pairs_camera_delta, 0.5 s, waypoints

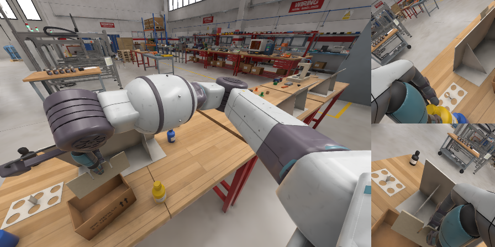R -279 142 395, 0 83 56, -73 -38 57, 0, tips 21 49 152, 30 67 154, 6 68 154. L -567 175 197, 0 83 56, 25 55 -80, 20, tips 21 -36 153, 29 -75 155, 5 -78 154. Base. Head -34 34. Camera 1413, 0 -82 -57

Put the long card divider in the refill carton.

R: position x=-31 y=+31 z=-5 rotation rx=-0.1 ry=-0.8 rz=+0.0 grip=+1 thumb thumb_x=+1 thumb_y=+14 thumb_z=-5 index index_x=-1 index_y=-9 index_z=-3 middle middle_x=+0 middle_y=-5 middle_z=-3 | L: position x=+0 y=+0 z=+0 rotation rx=+0.1 ry=+0.0 rz=+0.0 grip=-15 thumb thumb_x=+0 thumb_y=-16 thumb_z=-4 index index_x=+0 index_y=+6 index_z=-2 middle middle_x=+1 middle_y=+9 middle_z=-4 | base forward=+0 left=+0 turn_left=+0.0
